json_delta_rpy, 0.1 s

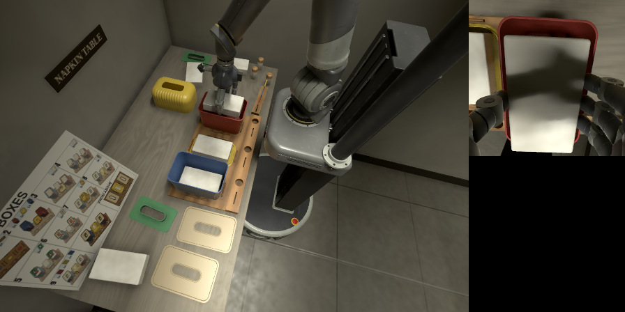R 368 -63 169, 0 0 -100, 1 -100 0, 86, tips 0 -58 176, 30 50 178, 0 51 178, -30 50 178. Base. Camera 204 553 836, 7 -48 -88, -96 -26 7

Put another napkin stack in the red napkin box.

{"arm": {"position": {"x": -0.3, "y": -0.3, "z": -2.3}, "grip": 0.46}}
